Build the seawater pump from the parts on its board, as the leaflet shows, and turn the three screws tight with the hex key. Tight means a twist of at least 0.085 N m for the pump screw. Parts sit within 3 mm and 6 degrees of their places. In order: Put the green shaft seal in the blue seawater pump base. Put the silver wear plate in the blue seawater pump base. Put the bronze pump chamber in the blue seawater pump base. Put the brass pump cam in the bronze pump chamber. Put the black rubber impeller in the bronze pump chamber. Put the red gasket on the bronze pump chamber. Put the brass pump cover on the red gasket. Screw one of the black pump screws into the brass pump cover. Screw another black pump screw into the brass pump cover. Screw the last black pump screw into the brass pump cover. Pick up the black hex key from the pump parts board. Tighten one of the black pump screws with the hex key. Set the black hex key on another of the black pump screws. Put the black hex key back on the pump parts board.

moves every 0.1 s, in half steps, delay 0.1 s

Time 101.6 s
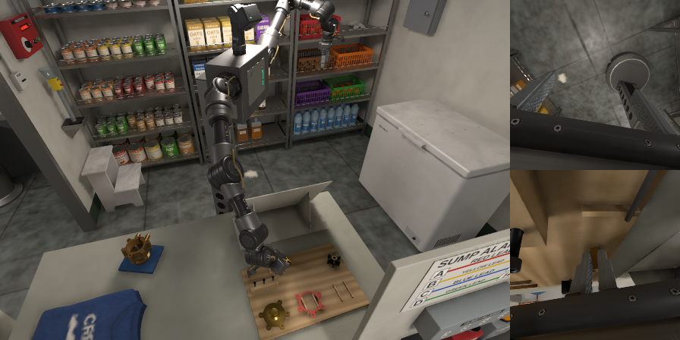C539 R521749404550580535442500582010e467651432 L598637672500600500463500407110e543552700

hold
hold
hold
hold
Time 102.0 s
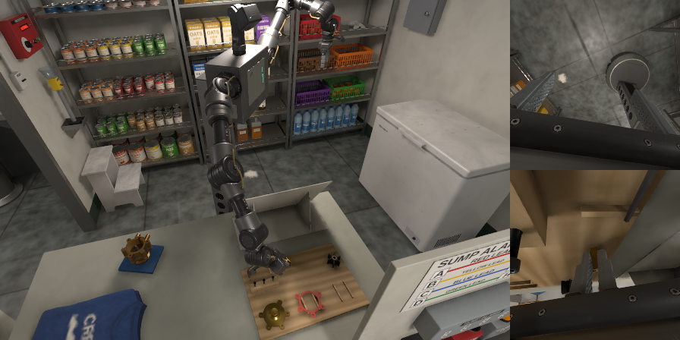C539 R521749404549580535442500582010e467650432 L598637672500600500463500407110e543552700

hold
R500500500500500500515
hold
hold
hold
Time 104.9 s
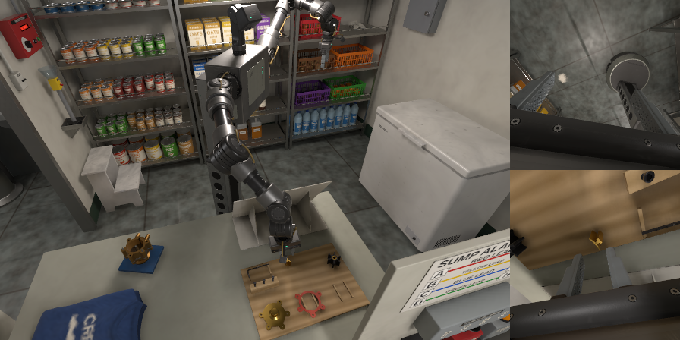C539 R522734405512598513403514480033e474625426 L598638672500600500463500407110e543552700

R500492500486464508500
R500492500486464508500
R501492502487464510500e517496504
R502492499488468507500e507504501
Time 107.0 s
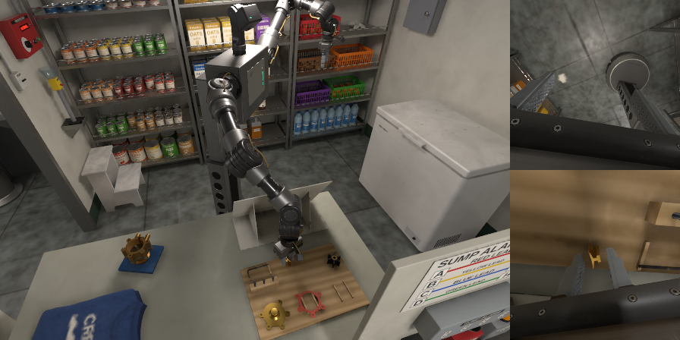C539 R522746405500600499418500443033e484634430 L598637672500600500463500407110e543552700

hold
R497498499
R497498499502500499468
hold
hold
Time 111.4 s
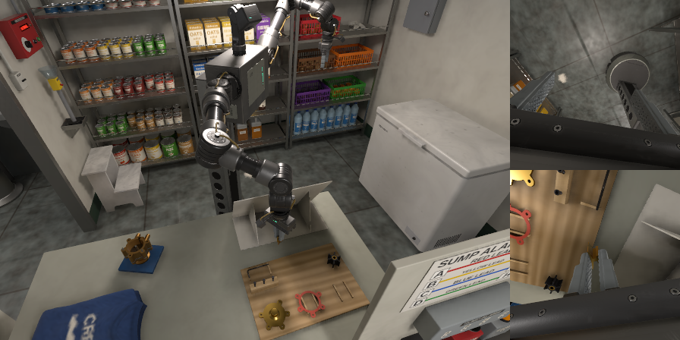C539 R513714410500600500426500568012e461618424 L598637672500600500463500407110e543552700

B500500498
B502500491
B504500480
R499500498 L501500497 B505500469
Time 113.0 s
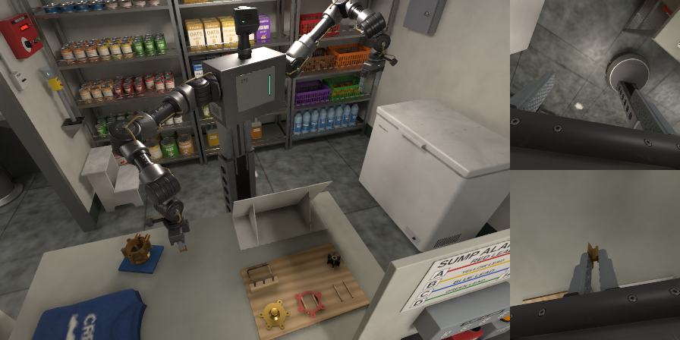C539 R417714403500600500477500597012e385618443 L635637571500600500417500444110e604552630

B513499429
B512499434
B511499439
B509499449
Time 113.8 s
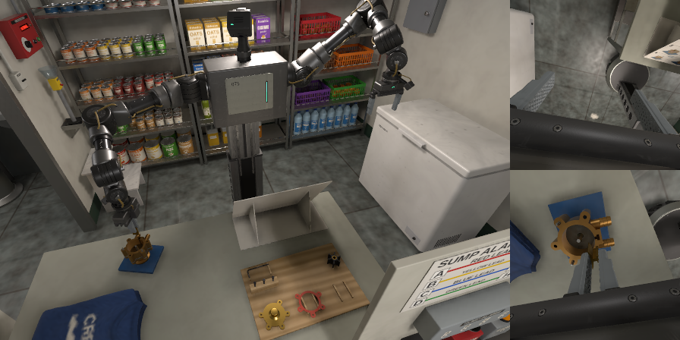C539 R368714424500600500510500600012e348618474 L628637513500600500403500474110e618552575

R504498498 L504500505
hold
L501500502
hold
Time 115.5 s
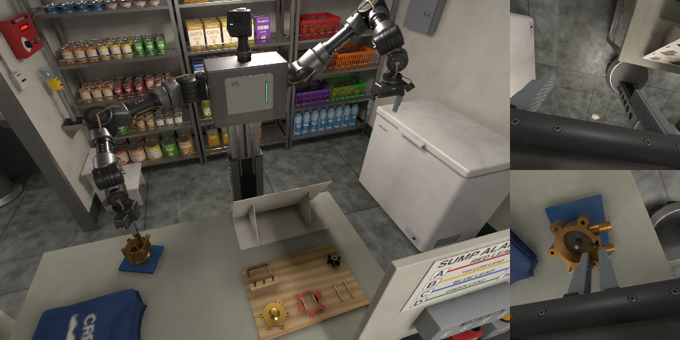C539 R367719424500600500510500600012e348621474 L627637511500600500403500475110e618552571

R500516500
R500512500
R498508501
hold
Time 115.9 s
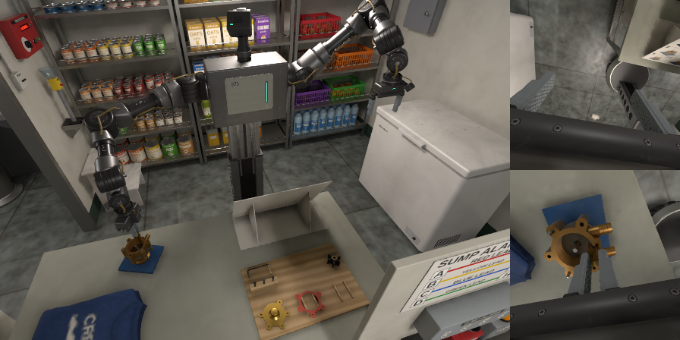C539 R367722424500600500510500600012e349622474 L627637510500600500403500475110e618552571

hold
hold
R500500500
R500502500
R500506500
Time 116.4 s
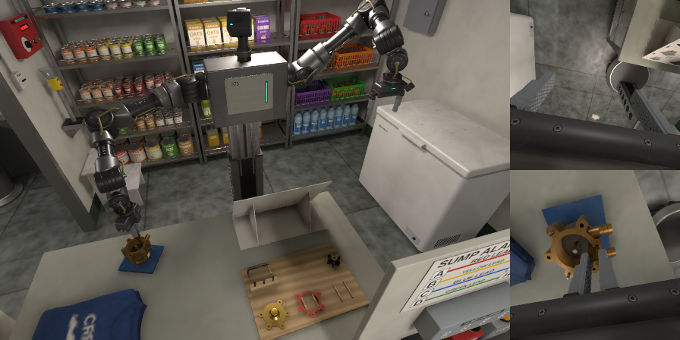C539 R367722424500600500510500600012e349622474 L627637511500600500403500475110e618552571

R500508500
R501510502
R501512502
R500512500
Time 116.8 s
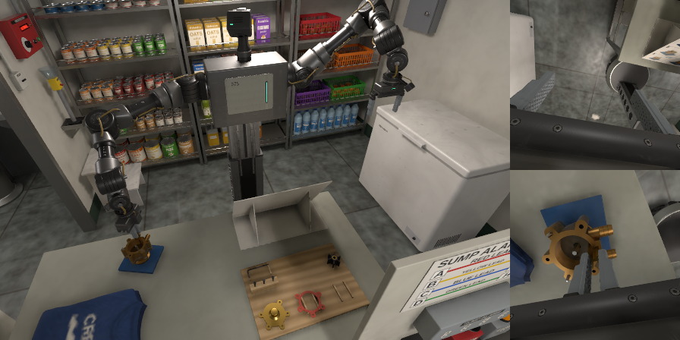C539 R367724424500600500510500600012e349623473 L627637511500600500403500475110e618552571

R500512500
R502510499
R500510500
R500510500
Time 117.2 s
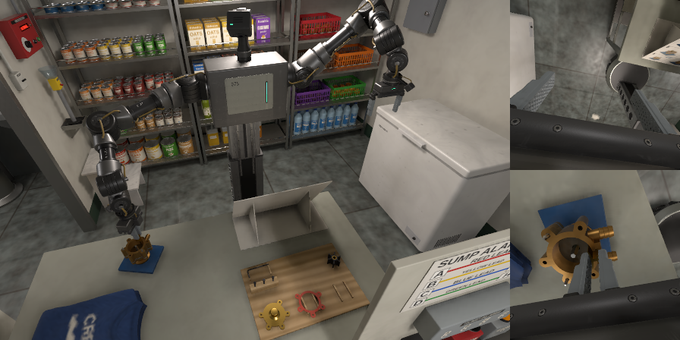C539 R367727424500600500510500600012e350624473 L627637511500600500403500475110e618552571

R501512502
R501512502
R500512500
R500512500
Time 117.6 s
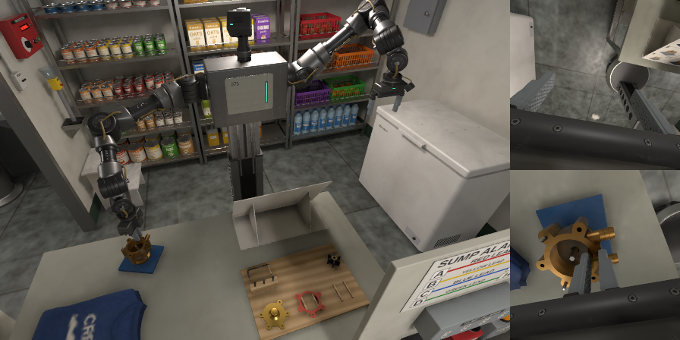C539 R367729424500600500510500600012e351626472 L627637510500600500403500475110e618552571

R500510500
R498508501
R500500500
hold
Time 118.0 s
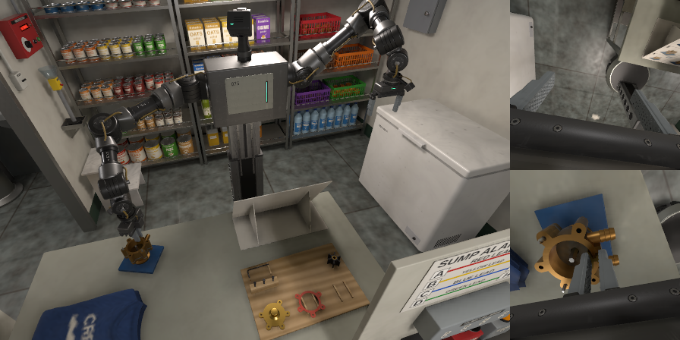C539 R367730424500600500510500600012e351626472 L628638511500600500403500475110e618552571

hold
hold
hold
hold
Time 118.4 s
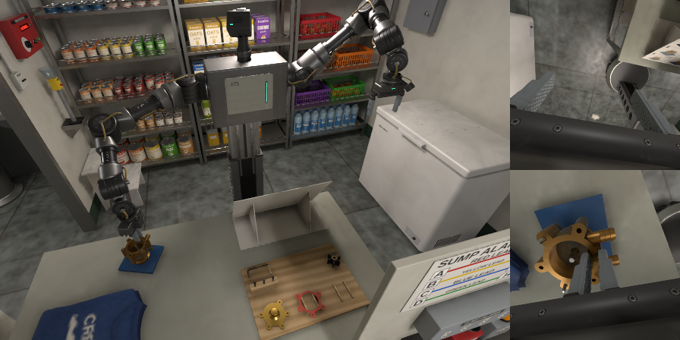C539 R367730424500600500510500600012e351626472 L627637511500600500403500475110e618552571

R498500501500500500515
R498500501500500500510
hold
hold
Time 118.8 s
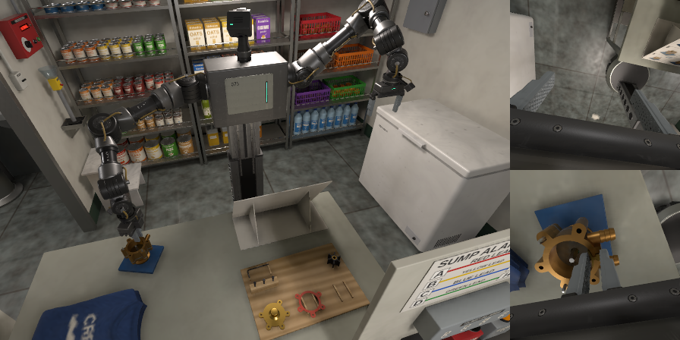C539 R367730424500600500510500600022e351626472 L627637510500600500403500475110e618552571

R501500502
hold
hold
hold
R500492500
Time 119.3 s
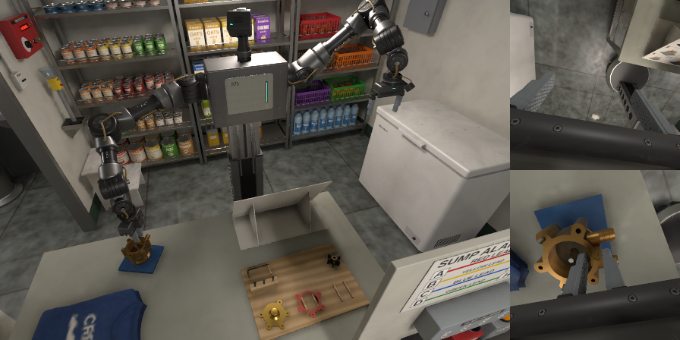C539 R367730424500600500510500600022e351626472 L627637511500600500403500475110e618552571

R500480500500500500540
R500460500500500500540
R502448499500498500540
R502460499500486500540
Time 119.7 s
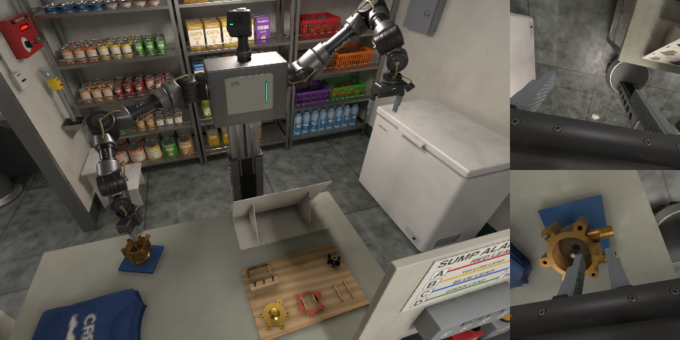C539 R367725424500600500510500600037e350624473 L627637510500600500403500475110e618552571

R502482499500474500530
R499498498502466499500
R501500497502462499500
R501500497500460500500
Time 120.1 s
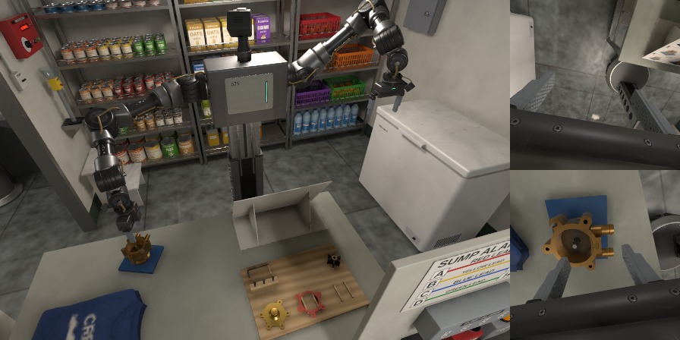C539 R368721424500600500491500600074e349622474 L627637511500600500403500475110e618552571

R502498499500462500500
R502498499500462500500
R502498499500462500500
R502500499500462500500
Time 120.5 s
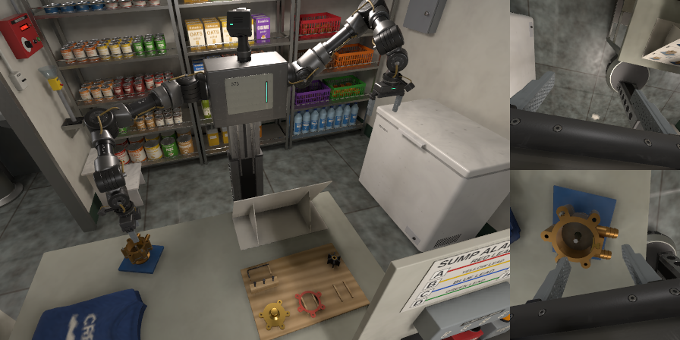C539 R368721424500600500462500593074e349621473 L627637511500600500403500475110e618552571

R503500497500464500500
R503500497500470500500
R502500499500476500500
R500500500500484500500e503490497
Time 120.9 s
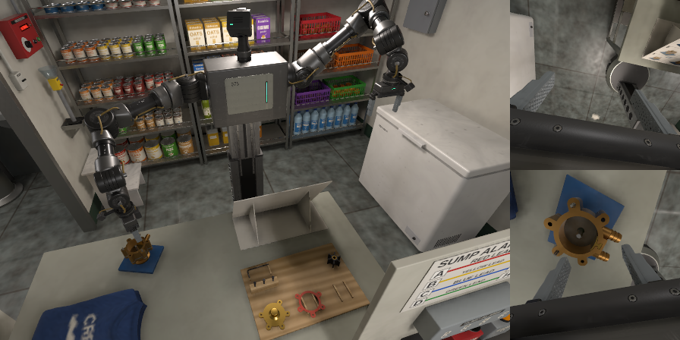C539 R368721423500600500444500583074e350621473 L627637510500600500403500475110e618552571

R500500500500490500500
R502500499500494500500
hold
R500500500
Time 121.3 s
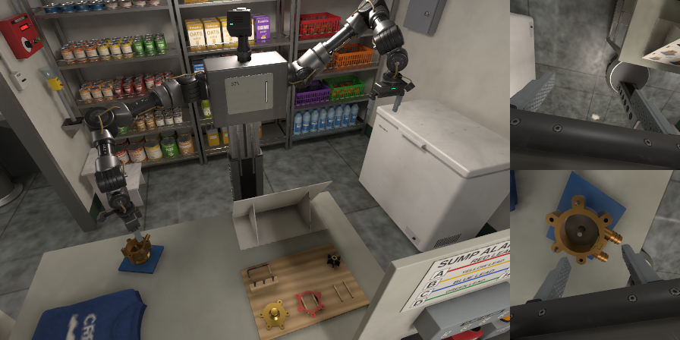C539 R369721423500600500439500579074e350620472 L627637511500600500403500475110e618552571

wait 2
B500500502
B500500508
B500500517
B501500526
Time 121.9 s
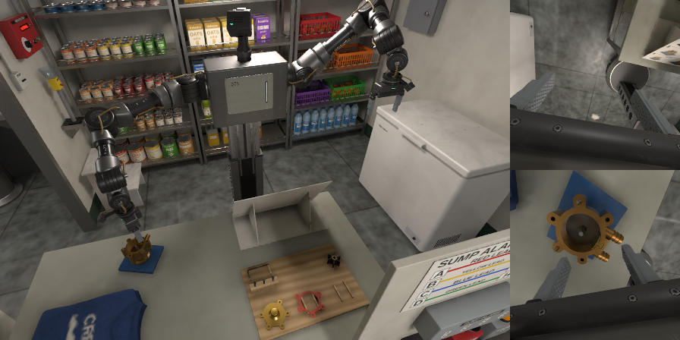C539 R369721422500600500438500578074e351620471 L628637512500600500403500475110e618552572

L503500503 B501500534
R504498498 B501500542
B501500550
B501500557
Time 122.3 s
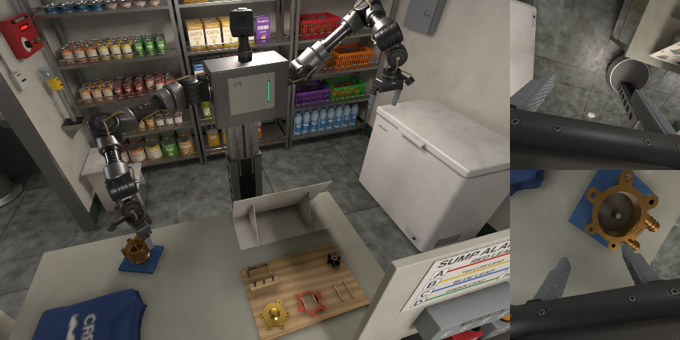C539 R388721410500600501429500571074e366620454 L633637529500600500407500464110e617552591

R503500501 L501500502 B502500563
B502500569
L501502502 B502500572
B502500577
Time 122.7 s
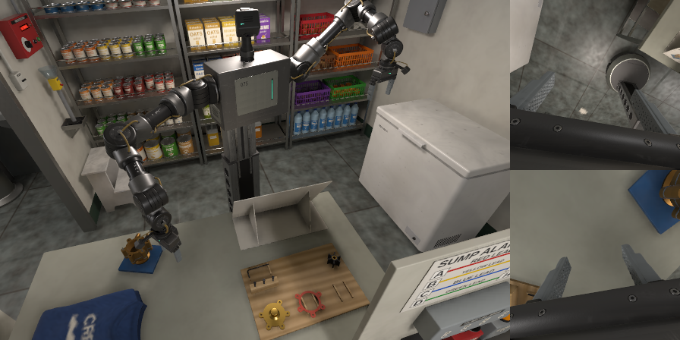C539 R416721396500600501419500558074e384620438 L638637555500600500414500449110e612552610

R500498500 L500500504 B502500580
B502500583
B502500583
B502500584
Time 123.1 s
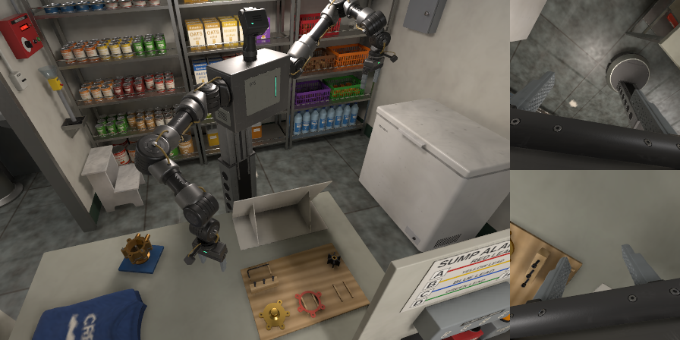C539 R464721385500600501406500534074e427620415 L636637597500600500431500428110e594552647

B502500583
B502500580
B501500578
B501500574
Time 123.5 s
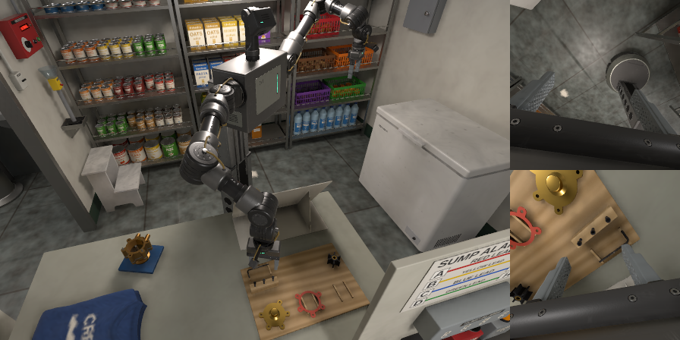C539 R509721386500600500401500511074e466620406 L625638633500600500450500413110e572552672

B502500570
B502500563
L501500497 B501500558
B501500552
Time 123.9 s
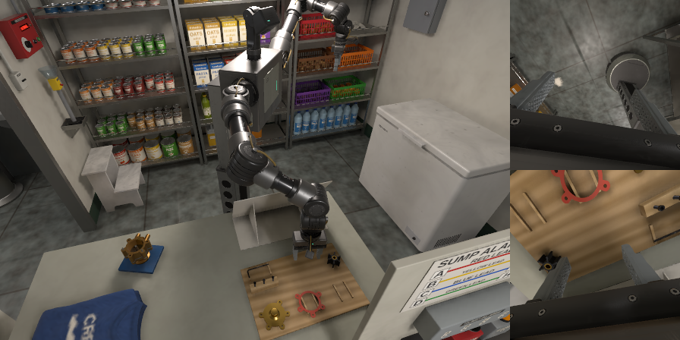C539 R546721395500600500400500490074e498620406 L609638661500600500469500405110e550552687

R497500499 B501500544
L499498498 B501500536
R497500499 B501500528
B501500519
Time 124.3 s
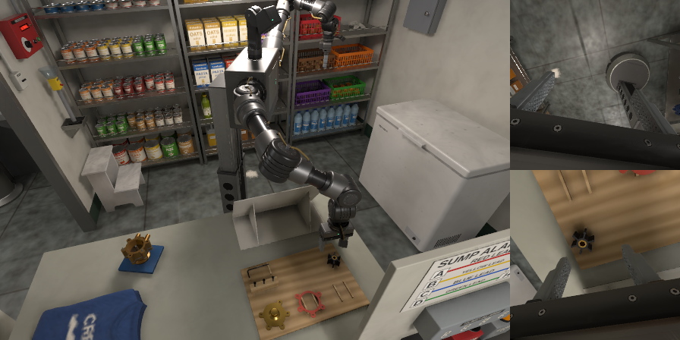C539 R567721404499600500402500478074e516620409 L597637676500600500481500402110e537552694

L501500497 B500500510
R497502497 L503500497
hold
L499498498
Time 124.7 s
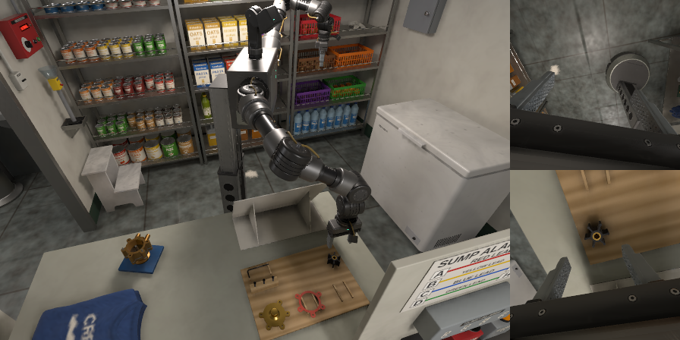C539 R571721407499600500403500475074e519620409 L594638679500600500484500401110e535552695

hold
hold
hold
R500510500
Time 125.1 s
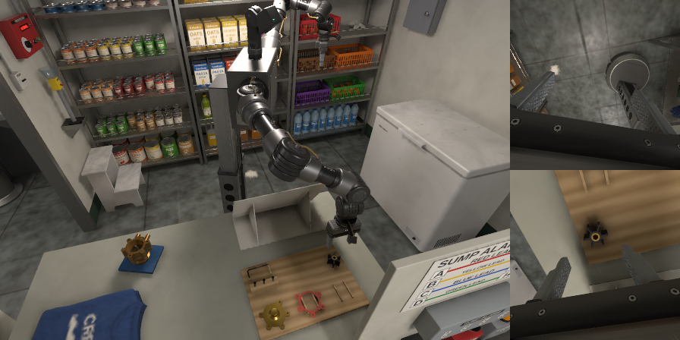C539 R571721406500600500403500475074e519620409 L594637679500600500484500401110e535552695

R498522501
R496544502
R497562503
R497578503
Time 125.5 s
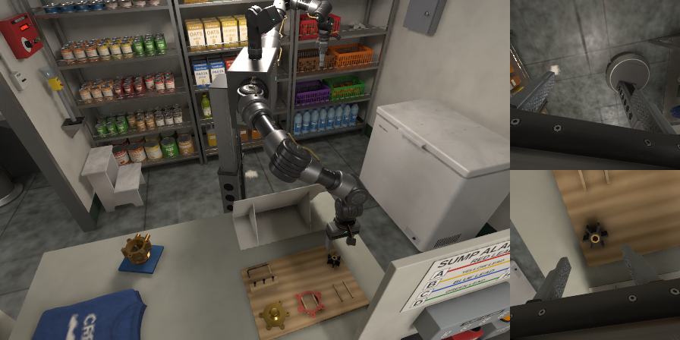C539 R570727407499600500403500475074e521624410 L594637679500600500484500401110e535552695

R499580503
R498570501
R500552500
R501534502499500498500
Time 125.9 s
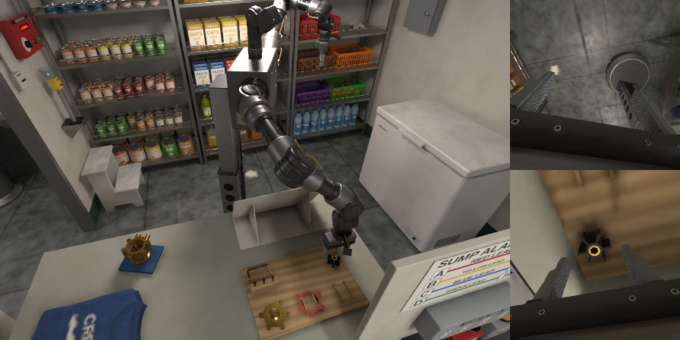C539 R570741407499600500403499475074e524631413 L594637679500600500484500401110e535552695

R500524500
R500512500
hold
hold
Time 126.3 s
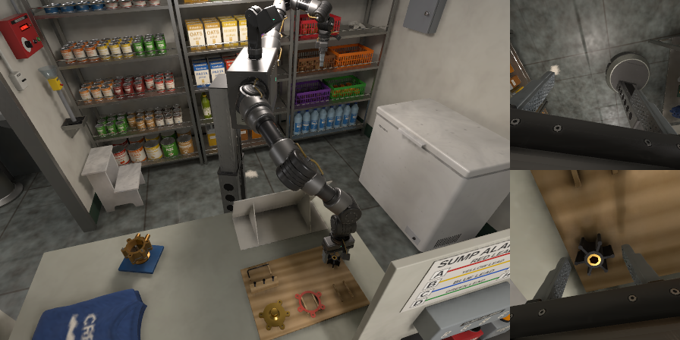C539 R570746407500600500403500475074e526634414 L594637679500600500484500401110e535552695

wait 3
R502500499
R503500501500500500460
R503500501500500500460
R500500500500500500460
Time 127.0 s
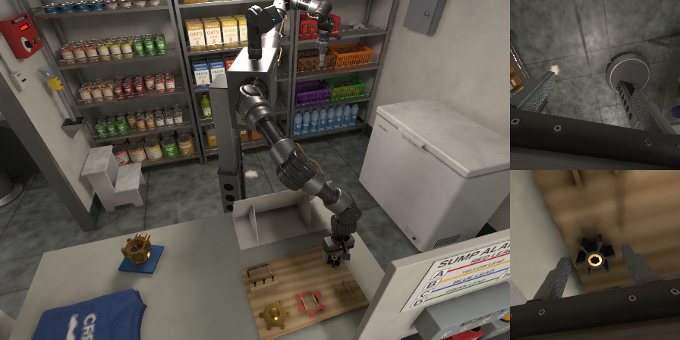C539 R570746407500600500403500475074e526634414 L594637679500600500484500401110e535552695

R500500500500500500460
R500500500500500500460
R500500500500500500490
R500498500500500500490
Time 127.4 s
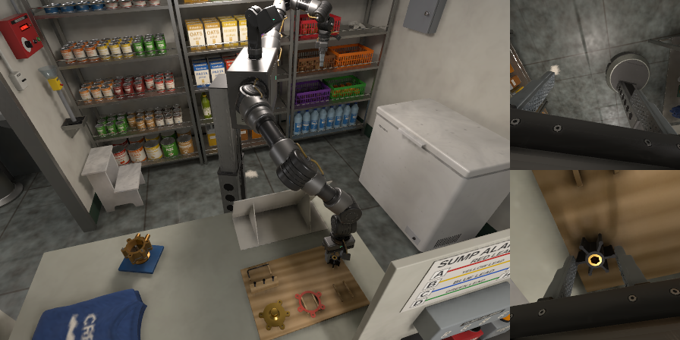C539 R570746407500600500403500475055e526634414 L594637679500600500484500401110e535552695

R500492500500500500490
R500480500
R500464500
R500448500
R501426497500502500500e482456484
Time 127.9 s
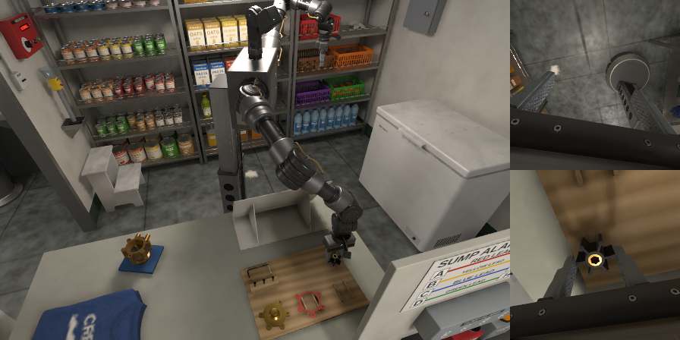C539 R571743407500600500403500475055e525632413 L594637678500600500484500401110e535552695

R504412494500506500500e480446485
R510410483500518500500
R517418473501528502500
R518434471501530502500
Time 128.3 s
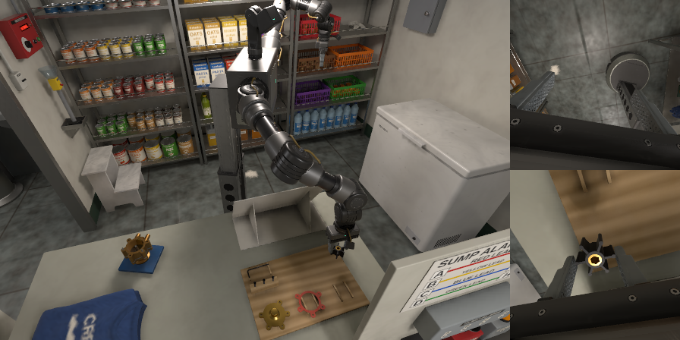C539 R572727406501600500402500480055e521623410 L594637679500600500484500401110e535552695

R515448474500526500500
R510464483500520500500
R506476489500512500500
R502488495500506500500
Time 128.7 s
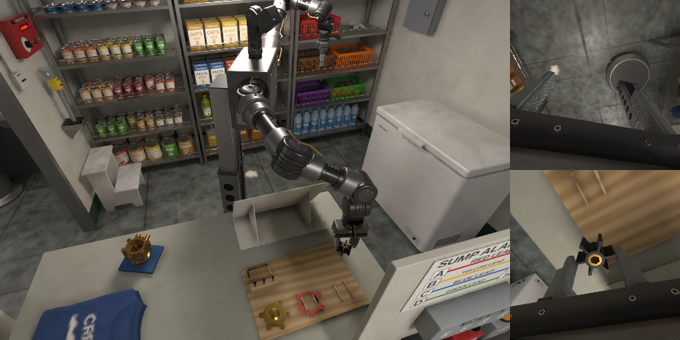C539 R574715400500600500400500500055e521618410 L594637678500600500484500401110e535552695

hold
hold
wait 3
R501500502
hold
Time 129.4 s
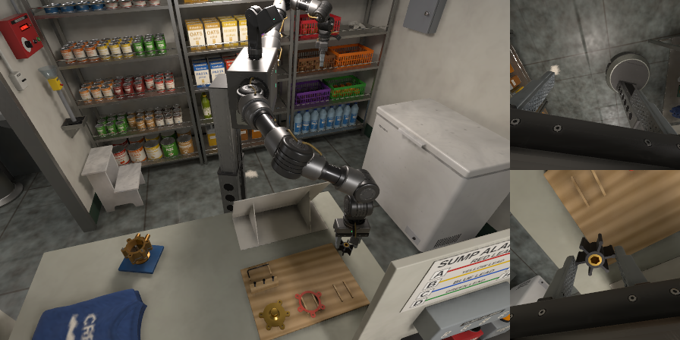C539 R575714400500600500400500501055e521618410 L594637678500600500484500401110e535552695

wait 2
B500500498
B500500493
B500500483
B499500473
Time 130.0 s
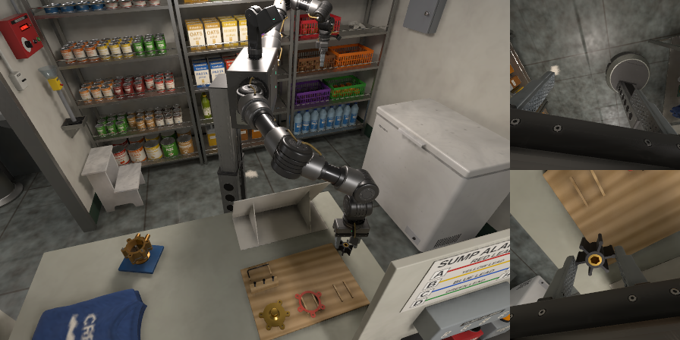C539 R573714399500600500400500503055e518618409 L596637677500600500482500402110e538552694

R497500497 L501498497 B499500465
L500498496 B499500458
R497500497 B499500449
B498500442
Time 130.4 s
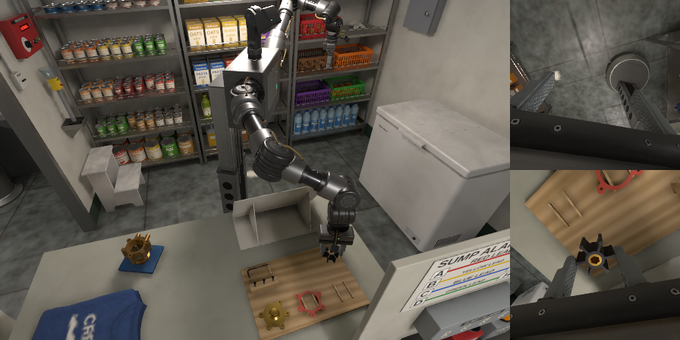C539 R556714391500600500401500512055e504618407 L605637666500600500473500404110e548552688

R497500499 L499500498 B498500437
B498500431
B499500426
B498500422
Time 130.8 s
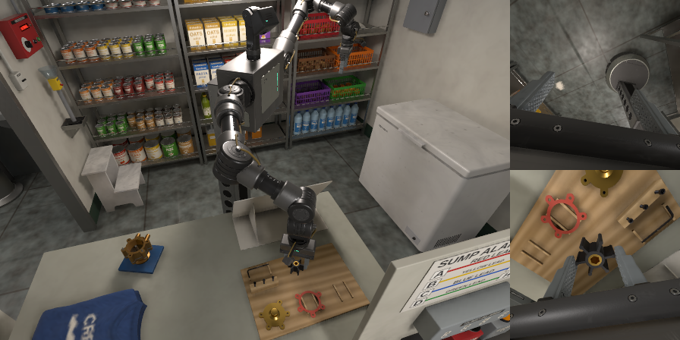C539 R516714379500600500406500533055e463618406 L623637637500600500453500412110e575552669

B498500421
R498498501 L500500500 B498500417
B498500418
R498498501 B498500416
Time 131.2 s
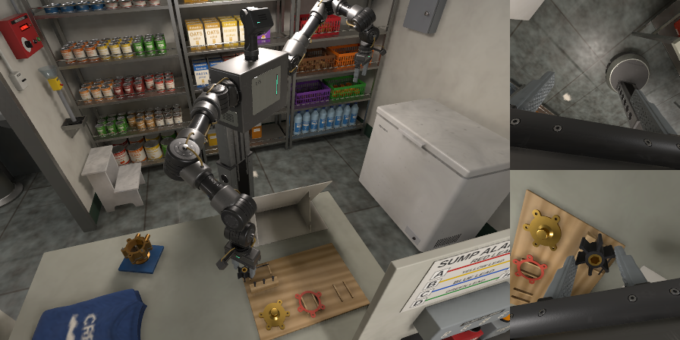C539 R476715376500600500414500552055e434618412 L634637606500600500436500423110e591552650

B498500418
B498500419
B498500423
B498500426
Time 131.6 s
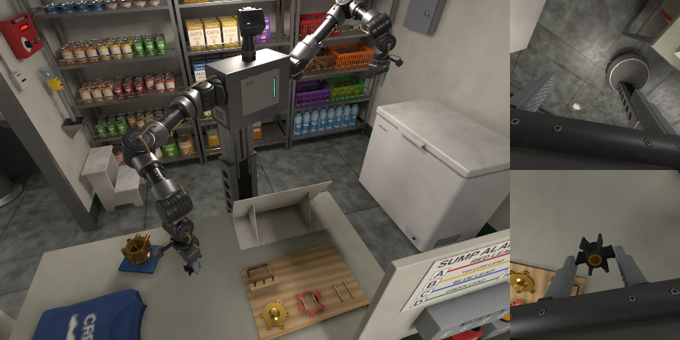C539 R423714385500600500432500573055e389618434 L638637563500600500417500444110e611552614

B498500433
B498500439
R503498501 B499500444
B499500451
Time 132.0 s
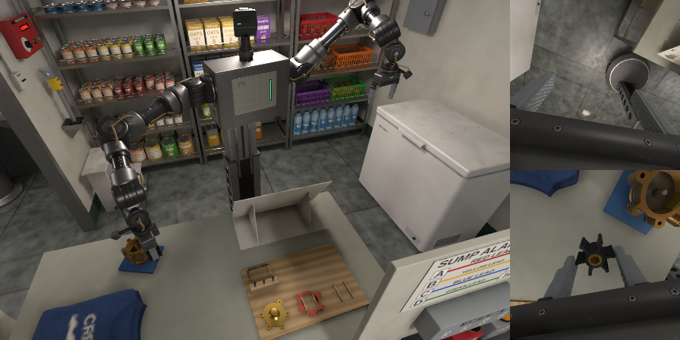C539 R388715401500600500448500585055e366618454 L634637533500600500408500461110e617552589

L503500501 B499500459
R502500499 B499500469
L502500504 B499500477
R504498500 B499500485
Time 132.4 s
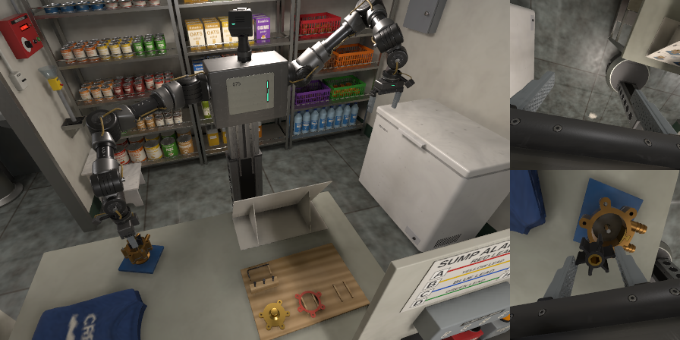C539 R371715411500600500457500590055e356618464 L629637517500600500404500471110e618552577

L502500506
R504498498 L503500503
hold
hold
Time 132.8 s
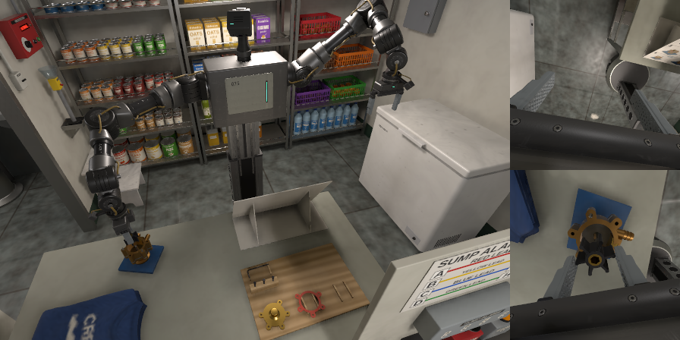C539 R367714414500600500459500591055e354618468 L628637514500600500404500473110e618552574

hold
hold
hold
hold
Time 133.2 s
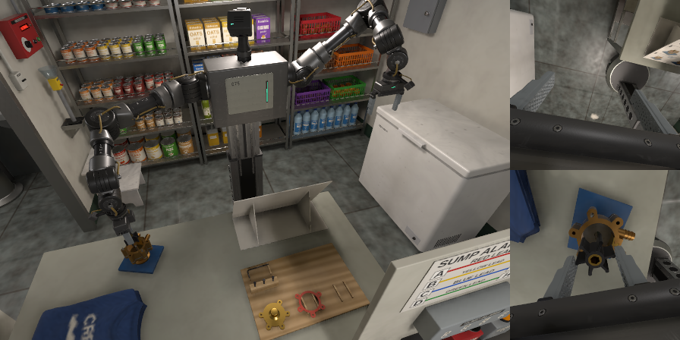C539 R367715414500600500459500591055e354618467 L628637514500600500404500473110e618552574

hold
R498502505
R497508508
R495516509
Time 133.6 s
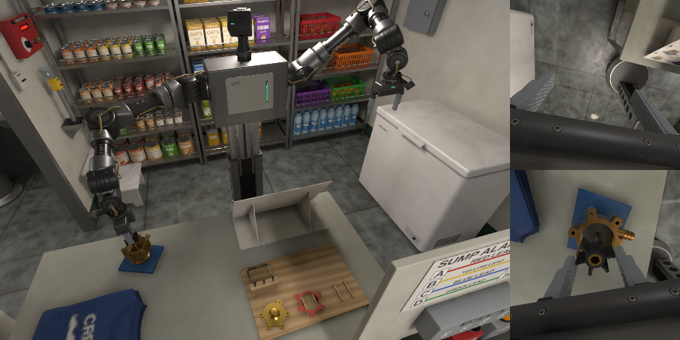C539 R367715415500600500459500591055e354618468 L628637514500600500404500473110e618552574

R495520504
R496522502
R500522500
R502520499
